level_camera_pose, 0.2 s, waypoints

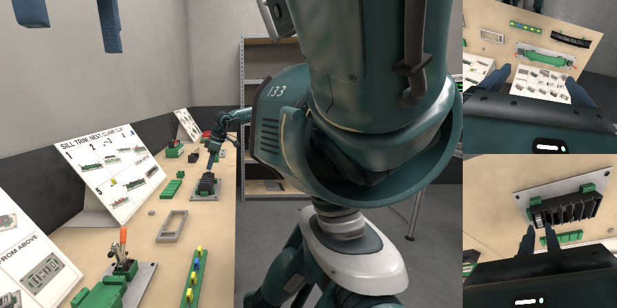R -102 298 890, -31 95 1, -3 0 -100, 21. L -160 -70 261, 0 100 0, -2 0 -100, 110. Base. Camera 386, -1 27 96, 100 2 0
R475575472469595501497500400021 L460483315500600500498500400110 B500500500

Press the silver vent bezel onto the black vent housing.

R472569466474597504482500402030 L460482315
